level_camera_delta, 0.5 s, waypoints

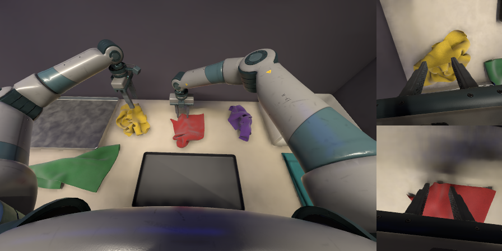R -34 665 531, 0 100 1, 100 0 -3, 49. L -292 522 513, 0 100 -1, -3 -1 -100, 60. Base. Camera 679, 0 83 56, 100 0 0

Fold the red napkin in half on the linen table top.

R500502499500500501496 L500500500 B500500500
